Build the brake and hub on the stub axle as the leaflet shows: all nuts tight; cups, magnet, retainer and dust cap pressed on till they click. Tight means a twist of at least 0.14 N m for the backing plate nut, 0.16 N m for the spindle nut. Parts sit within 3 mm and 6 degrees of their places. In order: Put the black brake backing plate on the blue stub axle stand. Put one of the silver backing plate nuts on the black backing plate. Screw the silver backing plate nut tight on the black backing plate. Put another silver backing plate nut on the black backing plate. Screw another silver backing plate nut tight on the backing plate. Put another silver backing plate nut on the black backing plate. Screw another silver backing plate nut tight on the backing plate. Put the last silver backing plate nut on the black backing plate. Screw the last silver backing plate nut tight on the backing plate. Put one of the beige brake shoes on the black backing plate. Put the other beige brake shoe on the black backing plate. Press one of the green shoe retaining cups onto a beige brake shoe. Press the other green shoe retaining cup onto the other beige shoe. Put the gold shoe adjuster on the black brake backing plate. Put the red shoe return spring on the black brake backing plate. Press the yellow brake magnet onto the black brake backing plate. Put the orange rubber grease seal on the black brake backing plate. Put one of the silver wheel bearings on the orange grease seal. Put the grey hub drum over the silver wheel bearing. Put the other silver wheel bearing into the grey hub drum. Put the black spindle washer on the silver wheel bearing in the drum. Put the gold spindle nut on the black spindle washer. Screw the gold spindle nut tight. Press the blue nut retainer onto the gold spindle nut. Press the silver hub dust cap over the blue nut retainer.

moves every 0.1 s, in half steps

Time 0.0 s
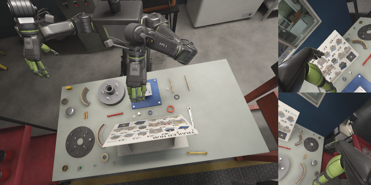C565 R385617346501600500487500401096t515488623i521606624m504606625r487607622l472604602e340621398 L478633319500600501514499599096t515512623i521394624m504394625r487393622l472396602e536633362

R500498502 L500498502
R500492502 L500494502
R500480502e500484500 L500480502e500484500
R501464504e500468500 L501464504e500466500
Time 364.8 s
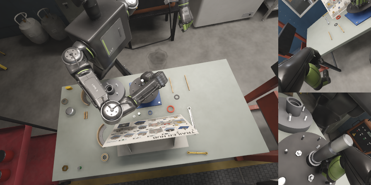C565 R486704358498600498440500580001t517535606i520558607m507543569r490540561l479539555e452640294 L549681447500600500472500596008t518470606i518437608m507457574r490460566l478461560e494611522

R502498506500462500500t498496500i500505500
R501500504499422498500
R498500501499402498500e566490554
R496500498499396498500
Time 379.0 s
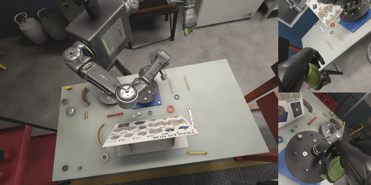C565 R487697358500600497402500482009t517530606i518564608m506543574r490540566l479539560e469633309 L550669427504600507492493599008t518470606i518437608m507457574r490460566l478461560e512619513

L500494471494498499500e519550489
L501494477494496499500e517546489
L504494485494492499500e505518497
L507496496493488500500e498484501
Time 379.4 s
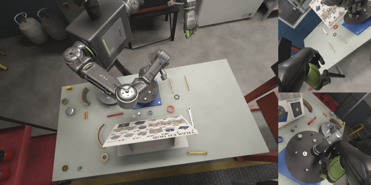C565 R487697358500600497402500482009t517530606i518564608m506543574r490540566l479539560e469633309 L551669422504600503489497599008t518470606i518437608m507457574r490460566l478461560e515627512

L511496505493484500500
L515496514491480501500e471390507
L515498526492476503500e465398509
L518500534494472502500
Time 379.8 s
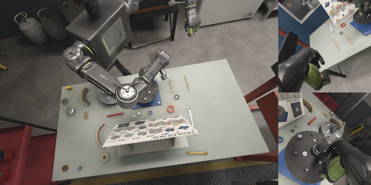C565 R487696358500600497402500482009t517530606i518564608m506543574r490540566l479539560e469633309 L554669426503600499475502597008t518469606i518437608m507457574r490460566l478461560e510610513

L519500543494470502500
L519502553497470502500
L516504559499470503500
L514504563499468503500
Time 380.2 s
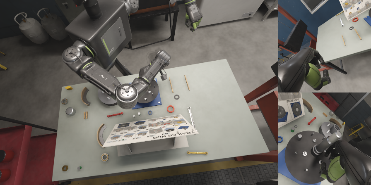C565 R487697358500600497402500482009t517530606i518564608m506543574r490540566l479539560e469633309 L559670436502600496454504588008t518469606i518437608m507457574r490460566l478461560e502600515

L509504564501468502500
L507502563501472502500
L504502563504474502500e464482508
L503500561504474502500
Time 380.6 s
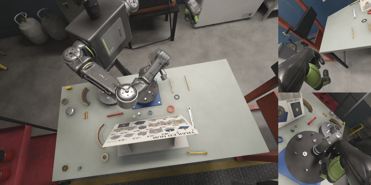C565 R487697358500600497402500482009t517530606i518564608m506543574r490540566l479539560e469633309 L561671451501600497435503576008t518469606i518437608m507457574r490460566l478461560e493594516

L500500553503478501500
L499500544503482501500
L498498536503486501500
L496498527503488501500
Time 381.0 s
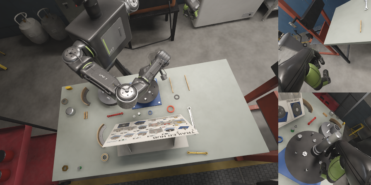C565 R487697358500600497402500482009t517530606i518564608m506543574r490540566l479539560e469633309 L561671461500600499425501566008t518469606i518437608m507457574r490460566l478461560e487590516

L496498515e491504504
hold
hold
hold
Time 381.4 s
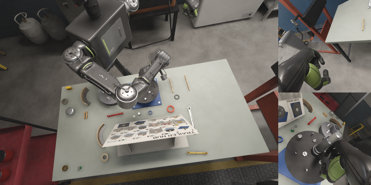C565 R487697358500600497402500482009t517530606i518564608m506543574r490540566l479539560e469633309 L561671463500600499423500564008t518469606i518437608m507457574r490460566l478461560e486590517

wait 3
L496496498
hold
hold
L496458498
L496426498
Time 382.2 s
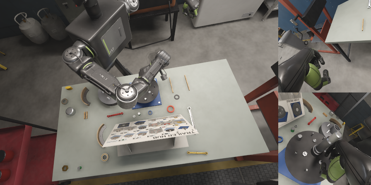C565 R487697358500600497402500482009t517530606i518564608m506543574r490540566l479539560e469633309 L561668463500600500423500564008t518469606i518437608m507457574r490460566l478461560e485590517

L494442499
L496478501
hold
hold
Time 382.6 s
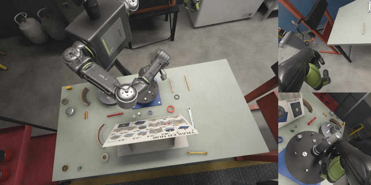C565 R487697358500600497402500482009t517530606i518564608m506543574r490540566l479539560e469633309 L561661463500600500423500564008t518469606i518437608m507457574r490460566l478461560e482589517

hold
L496498498
hold
L496498493
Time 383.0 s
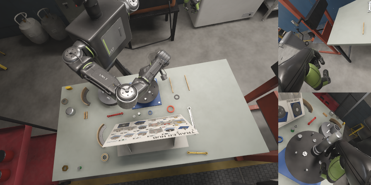C565 R487697358500600497402500482009t517530606i518564608m506543574r490540566l479539560e469633309 L561661463500600500423500564008t518469606i518437608m507457574r490460566l478461560e482589517

L497500485503504501500
L498502475504510502500
L496502466504514502500
L495504457504518502500
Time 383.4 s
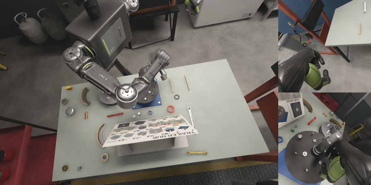C565 R487697358500600497402500482009t517530606i518564608m506543574r490540566l479539560e469633309 L561662458499600502427498569008t518469606i518437608m507457574r490460566l478461560e486590516

L492506450507520503500
L491508443507522503500
L487510439504524502500
L485510435502526503500
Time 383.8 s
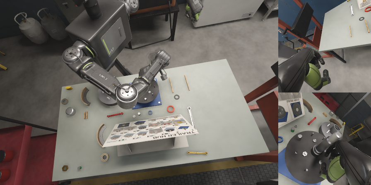C565 R487697358500600497402500482009t517530606i518564608m506543574r490540566l479539560e469633309 L560664446497600506440493580008t518469606i518437608m507457574r490460566l478461560e496594515

L484510434501526502500
L483508436501524502500
L483506439498522501500
L483504444496520501500
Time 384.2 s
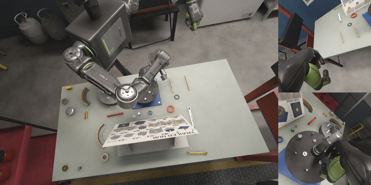C565 R487697358500600497402500482009t517530606i518564608m506543574r490540566l479539560e469633309 L557667432496600508456492589008t518469606i518437608m507457574r490460566l478461560e508603513

L483502451494518499500e537564494
L487500460494514499500e533574495
L493498471493508497500e524576496
L496498483492502498500e511578502
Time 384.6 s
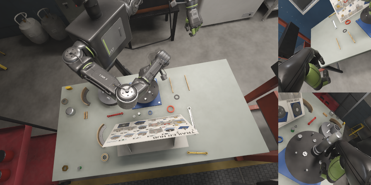C565 R487697358500600497402500482009t517530606i518564608m506543574r490540566l479539560e469633309 L555667423498600504465495594008t518469606i518437608m507457574r490460566l478461560e515618512

L501496494492498498500e503580505
Re501502502 L507496510492494498500e493578504
L511498524493488497500e482572510
L511504538494482499500e473566511
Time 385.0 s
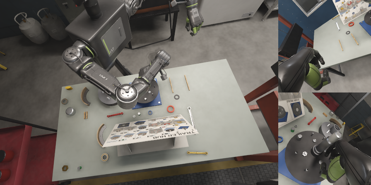C565 R487697358500600497402500482009t517530606i518564608m506543574r490540566l479539560e469634309 L557667425499600498461501592008t518469606i518437608m507457574r490460566l478461560e513635513

L514500546496478498500e469560511
L515500558499476498500e463552513
L512504564500476500500e459546514
L510506568500476500500e455536516
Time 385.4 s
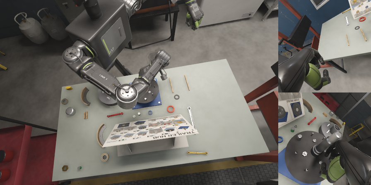C565 R487696358500600497402500482009t517530606i518564608m506543574r490540566l479539560e469633309 L560668437500600495446504584008t518469606i518437608m507457574r490460566l478461560e505647515

L507506570503474501500e457532515
L504504570504474499500e461528510
L501504565504478499500e462520509
L497504560504480502500e465512509
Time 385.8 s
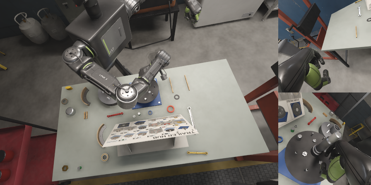C565 R487696358500600497402500482009t517530606i518564608m506543574r490540566l479539560e468634309 L562670452501600497431503573008t518469606i518437608m507457574r490460566l478461560e495654518

L496504551504482502500e471510507
L495500539504486499500e477508506
L495500528504492499500e486502505
L496498515503496501500
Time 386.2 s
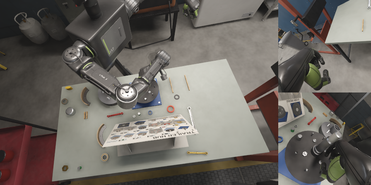C565 R487697358500600497402500482009t517530606i518564608m506543574r490540566l479539560e468634309 L561671461500600500424501565008t518469606i518437608m507457574r490460566l478461560e490656519

L496498505
hold
hold
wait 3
L497496502
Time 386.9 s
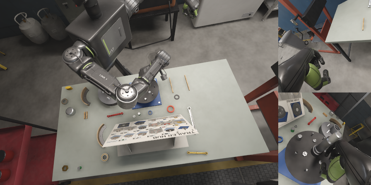C565 R487697358500600497402500482009t517530606i518564608m506543574r490540566l479539560e469634309 L561671462500600500424500565008t518469606i518437608m507457574r490460566l478461560e490656519

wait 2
L497498499
hold
R497494499 L496496498
R497470499e504462502 L487482485
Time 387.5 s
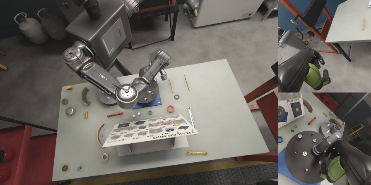C565 R487696358500600497402500482009t517530606i518564608m506543574r490540566l479539560e469634309 L561671462500600500424500564008t518469606i518437608m507457574r490460566l478461560e490656519

R497442499e504436502 L476472472500502500500e512490499
R497414499e502430503 L471486464500522500500
R494400499e496418505 L469512461500542500500
R497392499e492412506 L471520461500554500500
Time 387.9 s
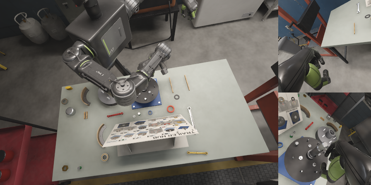C565 R487680358501600497402500482009t517530606i518564608m506543574r490540566l479539560e468618309 L556669455500600500434500576008t518469606i518437608m507457574r490460566l478461560e492654519

R497402499e490422510 L474526465500558500500
R497424499e489432512 L479526469498554501500
R499446498e495454513 L479528473498546501500
R497470499e497478507 L481534476500528500500
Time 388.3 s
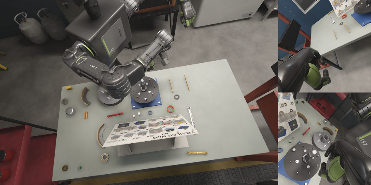C565 R487663358501600497402500482009t517530606i518564608m506543574r490540566l479539560e465603311 L551676449500600500469500595008t518469606i518437608m507457574r490460566l478461560e494653519

R496488498 L485538481
R496498498 L489524491
L493506497
hold
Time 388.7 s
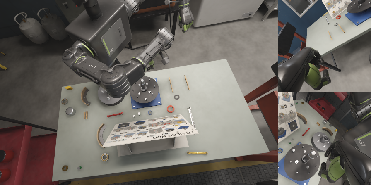C565 R487661358500600498402500482009t517530606i518564608m506543574r490540566l479539560e465602311 L550681446500600500473500596008t518469606i518437608m507457574r490460566l478461560e494653519

hold
hold
hold
B500501499
B500505496
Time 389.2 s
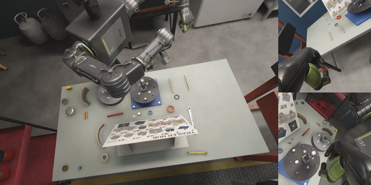C565 R487662358500600497402500482009t517530606i518564608m506543574r490540566l479539560e465603311 L550681446500600500473500596008t518469606i518437608m507457574r490460566l478461560e494653519

B500510491
B500516486
B500521482
B500527478
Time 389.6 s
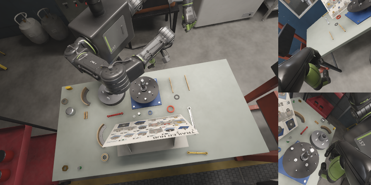C565 R489662362500600497401500487009t517530606i518564608m506543574r490540566l479539560e465603315 L556681447500600500477500597008t518469606i518437608m507457574r490460566l478461560e501654521

B500531474
B500536469
B500540465
B500544462
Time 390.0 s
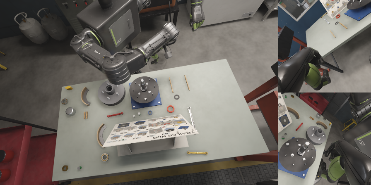C565 R493662369500600497400500496009t517530606i518564608m506543574r490540566l479539560e465603325 L568681447500600500487500599008t518469606i518437608m507457574r490460566l478461560e520653527

B500547459
B501550457
B501553454
B501556452
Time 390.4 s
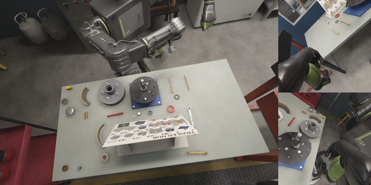C565 R500662379500600497400500510009t517530606i518564608m506543574r490540566l479539560e467603338 L585681446500600500500500600008t518469606i518437608m507457574r490460566l478461560e547653531

B501557450
B501558450
B501560449
B501560449
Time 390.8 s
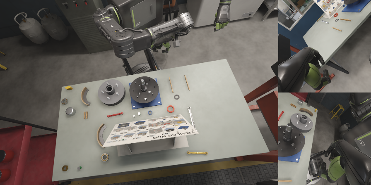C565 R510661389499600497403500525009t517530606i518564608m506543574r490540566l479539560e470603353 L604681443500600500515500599008t518469606i518437608m507457574r490460566l478461560e580653532

B502559449
B502559449
B501558450
B501556451
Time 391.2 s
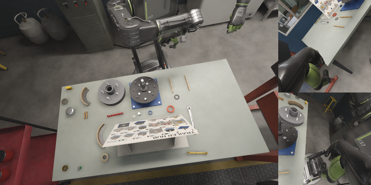C565 R522662397499600498408500539009t517530606i518564608m506543574r490540566l479539560e477603368 L623681435500600500530500595008t518469606i518437608m507457574r490460566l478461560e612653528

B501554453
B501551456
B500548459
B500545461
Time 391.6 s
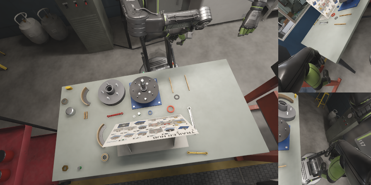C565 R532662402499600498414500551009t517530606i518564608m506543574r490540566l479539560e484603380 L637681427500600500543500591008t518469606i518437608m507457574r490460566l478461560e640653520

B500541465
B501537469
B500532473
B500527476
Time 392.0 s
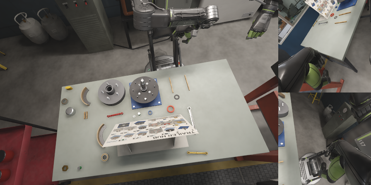C565 R540662405498600498419500559009t517530606i518564608m506543574r490540566l479539560e490603388 L647681421500600500551500586008t518469606i518437608m507457574r490460566l478461560e659653512

B500522481
B500517486
B500511490
B500506494
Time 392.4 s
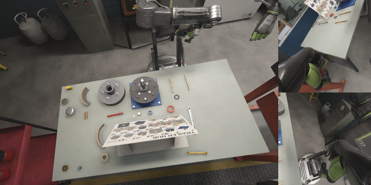C565 R543662406498600498422500562009t517530606i518564608m506543574r490540566l479539560e493603391 L651681417500600500554500584008t518469606i518437608m507457574r490460566l478461560e668653508

hold
hold
hold
hold
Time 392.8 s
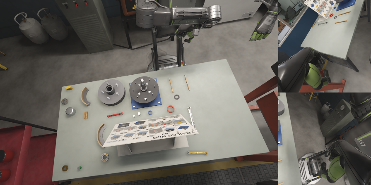C565 R543662406498600498422500562009t517530606i518564608m506543574r490540566l479539560e493603391 L651681417500600500554500584008t518469606i518437608m507457574r490460566l478461560e668653507

hold
R486486486500504500500
R468474468500512500500t500499500i500501500
R455482454500530500500e451480508
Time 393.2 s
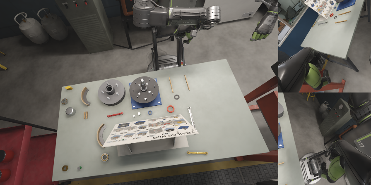C565 R539658401498600498426500567009t517529606i518565608m506543574r490540566l479539560e490602391 L651681417500600500554500584008t518469606i518437608m507457574r490460566l478461560e668653507

R452496450500550500500e448476512
R454502450500560500500e444492509
R454504450500560500500e443508505
R454508450500560500500e445514505
